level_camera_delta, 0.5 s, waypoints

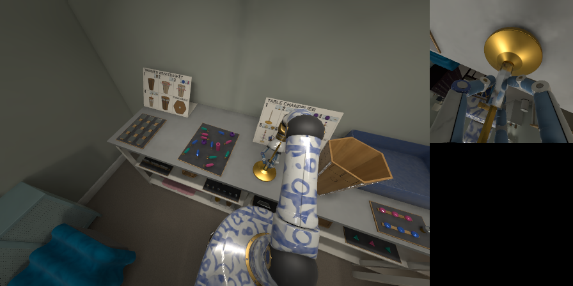R 298 702 403, -28 84 -47, 88 3 -48, 26, tips 0 -20 146, 17 11 145, -20 11 147. Base. Head 20 52. Camera 1609, 0 79 62, 100 0 0

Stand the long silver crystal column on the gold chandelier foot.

R508497506500500500527t500484501i517508502m489507500 B500500500
